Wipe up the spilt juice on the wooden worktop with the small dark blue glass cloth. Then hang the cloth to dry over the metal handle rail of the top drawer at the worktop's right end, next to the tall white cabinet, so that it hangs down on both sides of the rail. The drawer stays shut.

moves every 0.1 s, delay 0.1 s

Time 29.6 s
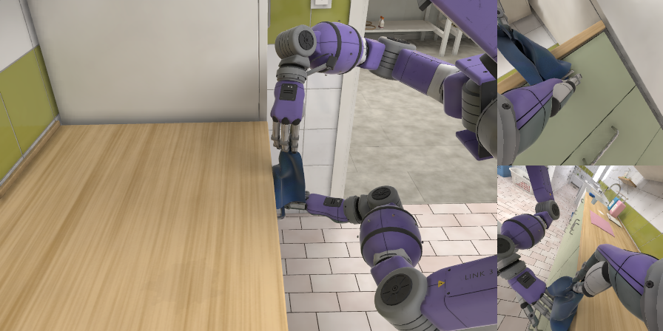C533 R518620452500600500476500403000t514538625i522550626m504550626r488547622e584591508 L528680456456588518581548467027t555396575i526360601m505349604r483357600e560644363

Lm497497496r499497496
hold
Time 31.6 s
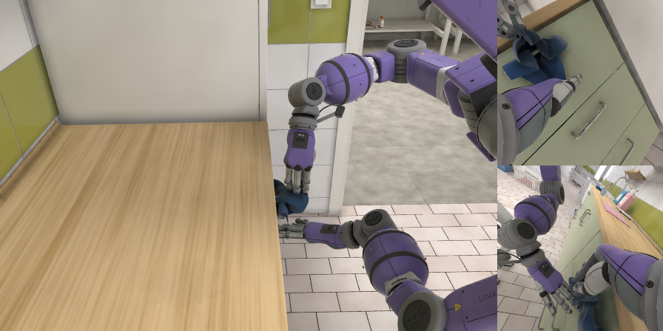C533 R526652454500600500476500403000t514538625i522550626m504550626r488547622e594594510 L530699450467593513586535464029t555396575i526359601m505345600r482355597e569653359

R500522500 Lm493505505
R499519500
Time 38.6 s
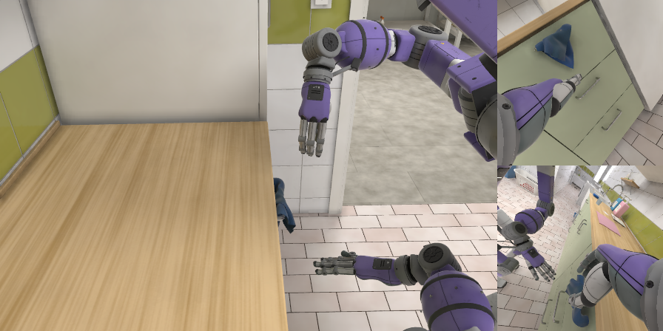C533 R534625462500600500476500403048t515515625i521578625m504578626r487579621e604586512 L557706427470595512588532465029t555396575i526359600m505345600r482355598e588664337

hold
hold
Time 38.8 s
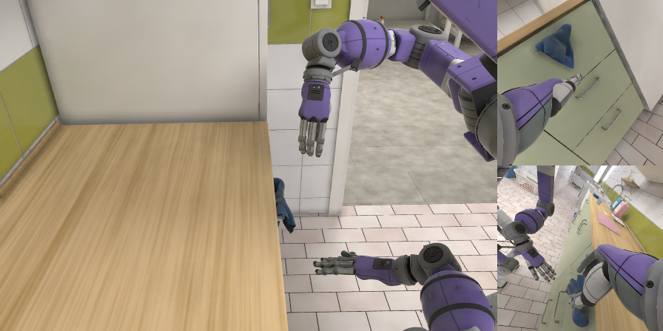C533 R534625462500600500476500403048t515515625i521578625m504578626r487579621e604586512 L557706427470595512588532465029t555396575i526359600m505345600r482355598e588664337

hold
hold
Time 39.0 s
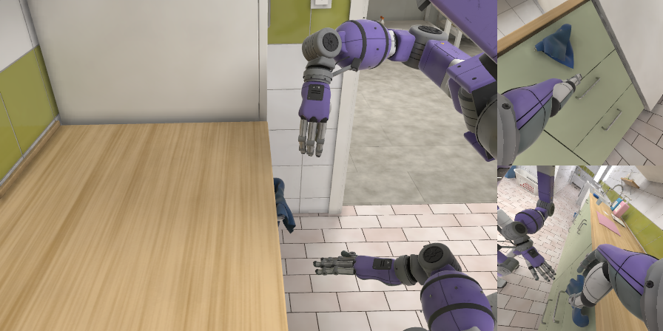C533 R534625462500600500476500403048t515515625i521578625m504578626r487579621e604586512 L557706427470595512588532465029t555396575i526359600m505345600r482355598e588664337

hold
hold
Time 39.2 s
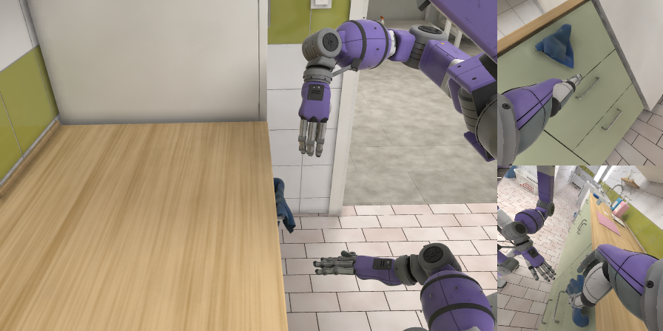C533 R534625462500600500476500403048t515515625i521578625m504578626r487579621e604586512 L557706427470595512588532465029t555396575i526359600m505345600r482355598e588664337

hold
hold
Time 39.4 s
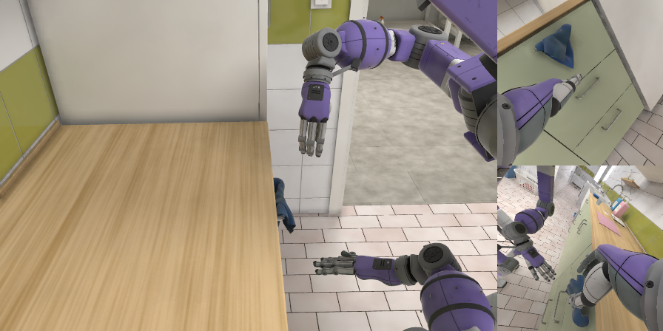C533 R534625462500600500476500403048t515515625i521578625m504578626r487579621e604586512 L557706427470595512588532465029t555396575i526359600m505345600r482355598e588664337

done
